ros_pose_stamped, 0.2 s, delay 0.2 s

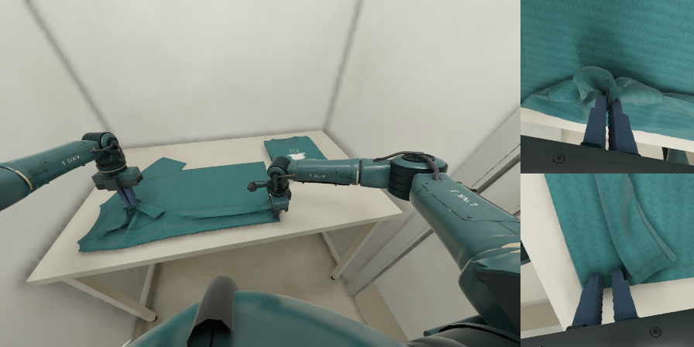R 486 -145 17, 0 1 -100, 100 0 0, 12. L 569 340 92, -19 1 -98, -1 -100 0, 5. Base. Head -11 41. Camera 112 -16 549, 74 -14 -65, -19 -98 0
right_pose: {position: {x: 0.4862, y: -0.1453, z: 0.0172}, orientation: {x: -0.707, y: -0.707, z: -0.003, w: 0.004}}
right_gripper: {position: 0.0123}
left_pose: {position: {x: 0.5693, y: 0.3403, z: 0.0916}, orientation: {x: -0.995, y: 0.005, z: 0.097, w: 0.002}}
left_gripper: {position: 0.0052}
base: {forward: 0.0000, left: 0.0000, turn_left: 0.000}
head: {pan: -0.192, tilt: 0.713}

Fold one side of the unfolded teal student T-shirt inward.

right_pose: {position: {x: 0.4860, y: -0.1454, z: 0.0154}, orientation: {x: -0.707, y: -0.707, z: -0.003, w: 0.005}}
left_pose: {position: {x: 0.5823, y: 0.3427, z: 0.0577}, orientation: {x: -0.998, y: 0.004, z: 0.057, w: 0.003}}
left_gripper: {position: 0.0067}
